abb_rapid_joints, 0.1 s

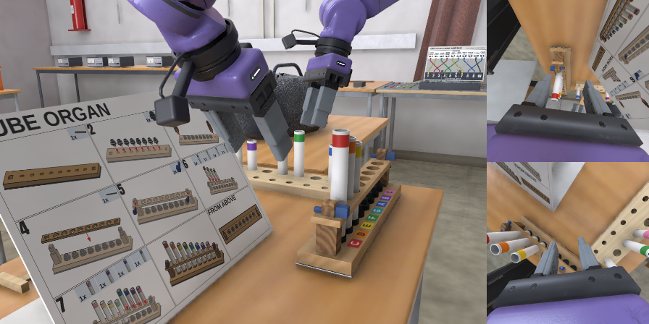R joints 111 53 52 120 81 53 -3, 449 -140 189, 12 33 -94, 77 -63 -12, 39. L joints 111 76 53 126 -48 -62 -46, 380 180 216, -7 -57 -82, 99 -11 0, 62. Torso joints 815. Base. Camera 117 603 330, 54 -80 -27, -83 -55 -2
T_ROB_R: MoveAbsJ [111.2,53.0,51.6,119.7,80.7,53.0,-3.4], vmax, fine, tool0;
T_ROB_R: g_MoveTo 39.1;
T_ROB_L: MoveAbsJ [110.5,76.0,52.8,126.0,-47.5,-61.5,-45.7], vmax, fine, tool0;
T_ROB_L: g_MoveTo 61.6;
Set_torso [815.2];
Set_base [0.0,0.0,0.0];

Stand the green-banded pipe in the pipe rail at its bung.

T_ROB_R: MoveAbsJ [112.3,52.0,50.1,114.6,80.5,57.8,2.7], vmax, fine, tool0;
